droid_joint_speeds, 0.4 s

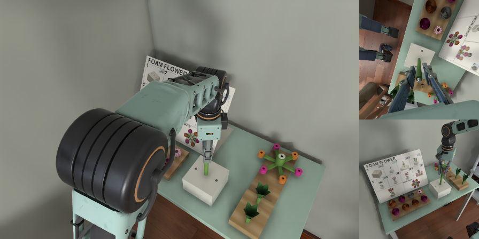R joints 5 16 16 104 -5 61 67, 477 65 204, 0 0 -100, 81 58 0, 26. Torso joints 230. Base. Camera 84 -157 842, 53 43 -73, 58 -81 -6

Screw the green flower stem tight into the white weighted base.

[0.23, 0.02, 0.28, 0.01, -0.09, 0.00, -1.99, 0.81, 0.000, 0.000, 0.000, 0.000]
